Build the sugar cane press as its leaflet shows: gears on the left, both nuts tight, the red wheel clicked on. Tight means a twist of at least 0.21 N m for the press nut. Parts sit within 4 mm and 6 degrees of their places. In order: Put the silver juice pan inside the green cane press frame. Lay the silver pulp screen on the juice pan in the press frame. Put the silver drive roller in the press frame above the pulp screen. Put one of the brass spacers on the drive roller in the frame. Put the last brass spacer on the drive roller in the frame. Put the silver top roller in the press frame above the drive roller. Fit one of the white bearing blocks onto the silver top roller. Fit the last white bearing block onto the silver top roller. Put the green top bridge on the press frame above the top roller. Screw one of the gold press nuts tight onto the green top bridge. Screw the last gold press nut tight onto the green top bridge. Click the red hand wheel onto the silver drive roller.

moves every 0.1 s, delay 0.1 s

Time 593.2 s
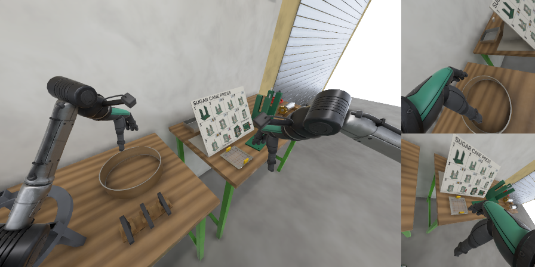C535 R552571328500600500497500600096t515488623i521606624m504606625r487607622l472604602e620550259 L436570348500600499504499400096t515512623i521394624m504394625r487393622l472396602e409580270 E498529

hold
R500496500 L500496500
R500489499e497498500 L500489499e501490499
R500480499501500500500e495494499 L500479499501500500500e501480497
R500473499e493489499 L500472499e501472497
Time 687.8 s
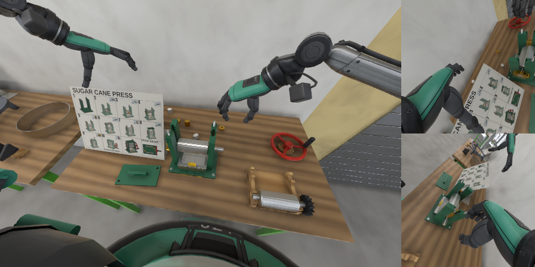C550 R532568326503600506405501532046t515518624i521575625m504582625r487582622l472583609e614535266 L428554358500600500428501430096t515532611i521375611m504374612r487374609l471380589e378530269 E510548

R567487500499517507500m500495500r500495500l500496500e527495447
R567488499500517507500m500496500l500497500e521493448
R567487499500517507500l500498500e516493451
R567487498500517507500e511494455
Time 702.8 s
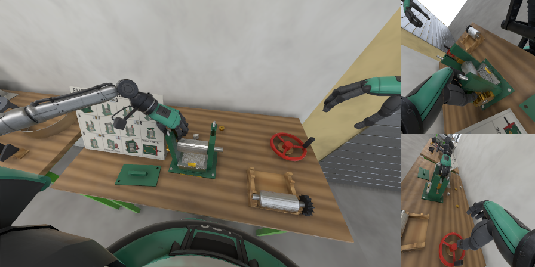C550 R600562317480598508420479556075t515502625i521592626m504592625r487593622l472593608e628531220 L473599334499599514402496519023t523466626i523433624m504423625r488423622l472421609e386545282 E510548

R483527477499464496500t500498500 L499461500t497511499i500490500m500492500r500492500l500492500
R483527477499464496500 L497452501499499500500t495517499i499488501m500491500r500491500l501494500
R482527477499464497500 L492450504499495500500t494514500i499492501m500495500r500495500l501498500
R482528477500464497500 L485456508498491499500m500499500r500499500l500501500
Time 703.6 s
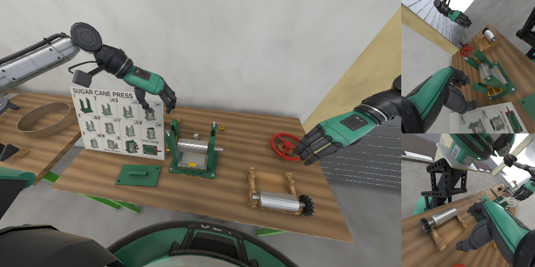C550 R586585299491599495409489461081t515499625i521594625m504594625r487595622l472594607e627537234 L464569339498599510400498499046t516481625i521423625m504417625r488417622l473416609e383537279 E510548

R483527477503464498500 L475489514498485499500m500505500r500505500l500504500
R483527477503464498500 L467486519497480499500m500505500r500505500l500504500
R482527476503465498500 L458482523497475499500l500503500
R482525476503465498500 L453480525497472498500
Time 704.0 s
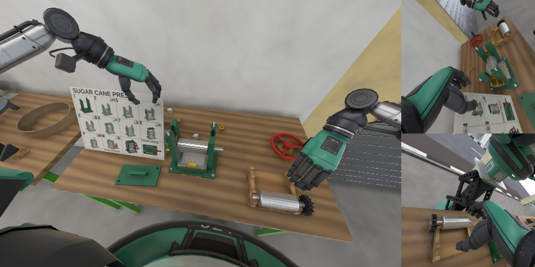C550 R579596290496600496439495421081t515499625i521594625m504594625r487595622l472594607e626540239 L452564345498600506403499475043t515481625i521424625m504423625r488423622l473421609e380534275 E510548

R484523479503468499500 L451480526497471497500
R487522482502472499500e497506509 L454481525497472497500
R491522487502481499500 L462484521498477498500
R495521492501489499500 L472488515499483499500
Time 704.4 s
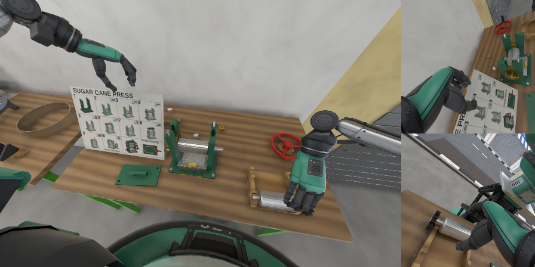C550 R574606282499600499477499403081t515499625i521594625m504595625r487595622l472594607e624544243 L433556355500600501420501440042t515481625i521424625m504425625r488424622l473422609e378531270 E510548

R498514496500495500500 L485493508499490500500
L494497503
R500500500
hold
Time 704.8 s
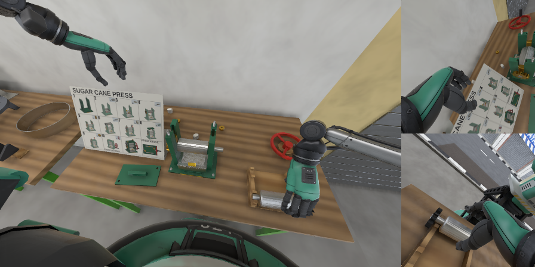C550 R572610280500600500484500401081t515499625i521594625m504595625r487595622l472594607e623546244 L428553358501600500428501430042t515481625i521424625m504425625r488424622l473422609e378531270 E510548

hold
R499509499
R499519498
R499526498
R500527499
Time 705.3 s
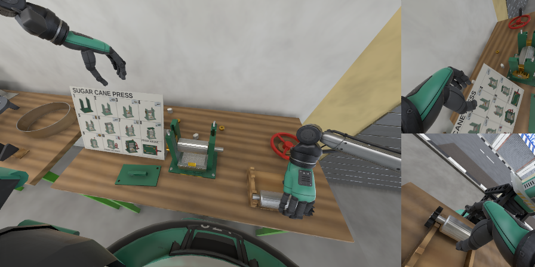C550 R572615280500600500484500401081t515499625i521594625m504595625r487595622l472594607e623547244 L428553358501600500428501430042t515481625i521424625m504425625r488424622l473422609e378531270 E510548

R500527499
R500526499
R500520499
R500514500
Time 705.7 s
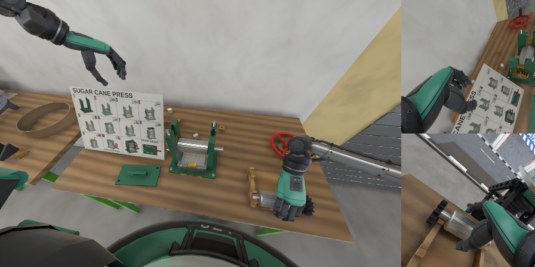C550 R572626280500600500484500401081t515499625i521594625m504595625r487595622l472594607e621551245 L428553358501600500428500431042t515481625i521424625m504425625r488424622l473422609e378531270 E510548

R500507500
hold
hold
hold
Rt500504500i500495500m500495500r500496500l500495502
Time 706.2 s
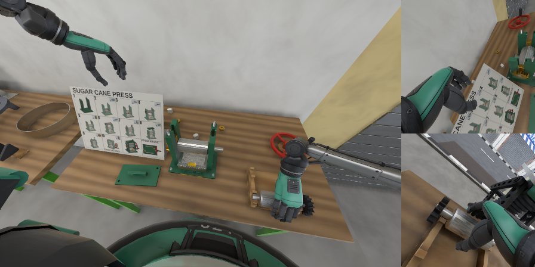C550 R572629280500600500484500401081t515499625i521594625m504595625r487595622l472594607e621552246 L428553358501600500428501431042t515481625i521424625m504425625r488424622l473422609e378531270 E510548

hold
Ri500495500m500495500r500496500l500495502
Rt500503500i500495500m500495500r500496500l500495500
Rt500503500i500495500m500495500r500496500
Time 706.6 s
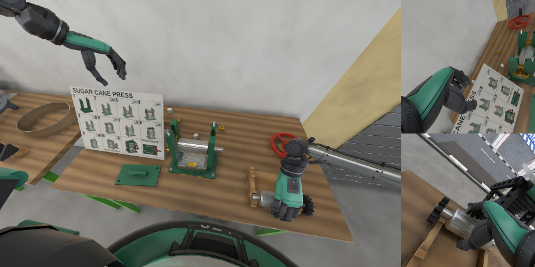C550 R572629280500600500484500401072t515503625i521589625m504589625r487591622l472589609e621552246 L428553358501600500428500431042t515481625i521424625m504425625r488424622l473422609e378531270 E510548

Rt500503500i500495500m500495500r500495500l500497500
Rt500503500i500495500m500495500r500495500l500496500
Rt500503500i500495500m500495500r500495500l500495500
Rt500503500i500495500m500495500r500495500
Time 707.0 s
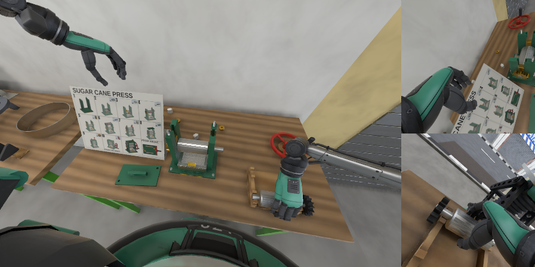C550 R572629280500600500484500401062t515506625i521583625m504583625r487585622l473583609e621552246 L428553358501600500428500431042t515481625i521424625m504425625r488424622l473422609e378531270 E510548

Rt500503500i500495500m500495500r500495500l500496500
Rt500504500i500495500m500495500r500495500l500495500
Ri500495500m500495500r500495500l500495500
Rt500504500i499500500m499500500r500495500l500496500
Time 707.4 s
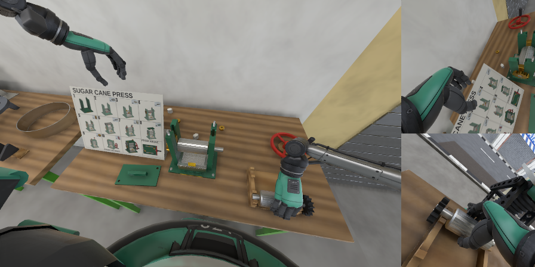C550 R572629280500600500484500401053t515510625i521578626m504578625r487579622l473577609e621552246 L428553358501600500428501431042t515481625i521424625m504425625r488424622l473422609e378531270 E510548

Rt500505500i500497500m500499500r500494500
Rt501517498i500491499m500496499r500498499
Rt502528495i500485497m500492498r501496499
Rt502531494i499484497m500491498r501495499
Rt502532493i499482496m500489497r500496499l500498500
hold
Ri500482496
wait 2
R500496500
R500492501
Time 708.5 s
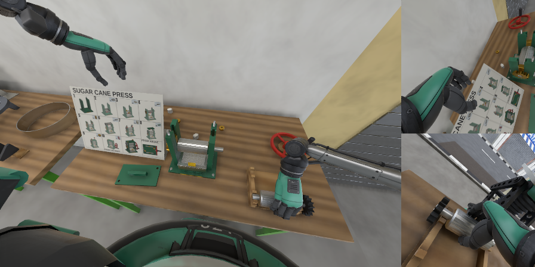C550 R572629280500600500484500401049t515512625i521576625m504576625r487577621l473575609e621552246 L428553358501600500428501431042t515481625i521424625m504425625r488424622l473422609e378531270 E510548

R500486501
R499481500
R499477500
R500473500
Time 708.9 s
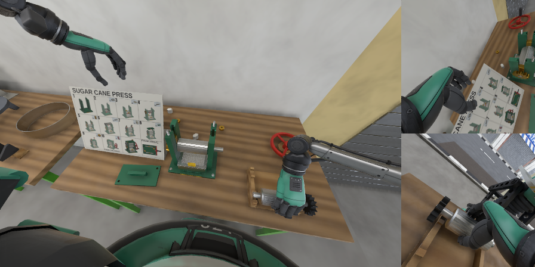C550 R572624280500600500484500401049t516512625i521576625m504576625r487576621l473574609e621551245 L428553358501600500428500431042t515481625i521424625m504425625r488424622l473422609e378531270 E510548

R500472500 L500500499
R500476500t500532493l500498500
R500485500
R500492499
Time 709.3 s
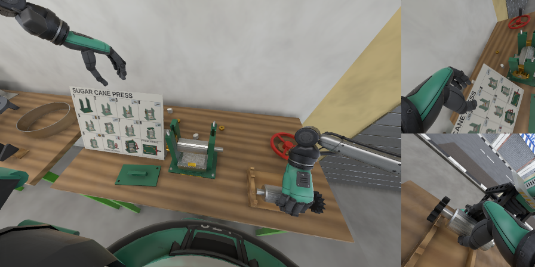C550 R572615280500600500484500401049t516512625i521576625m504576625r487576621l473573609e622548244 L428553358501600500428500431042t515481625i521424625m504425625r488424622l473422609e378531270 E510548

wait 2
R499497500
Rt499532493
hold
R499497500
Re500497502
